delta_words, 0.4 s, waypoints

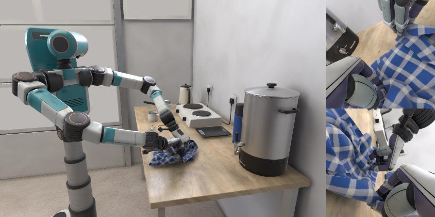R 78 531 961, 61 79 0, 34 -26 91, 0, tips 16 39 123, 22 55 121, 7 51 125, -12 48 120, -28 49 106. L 96 578 1084, 1 100 0, -82 1 58, 0, tips 17 -47 121, 16 -60 122, 7 -34 72, -8 -28 64, -17 -31 57. Camera 1478, -1 28 96, 100 2 0

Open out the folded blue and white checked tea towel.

R up 12 near 7 tipaway 0 open 1t501519492i498492497m498491496r500500500l500500500 L left 1 down 6 away 1 tipaway 0t504471481i506529488m501501499r500500499l500500501
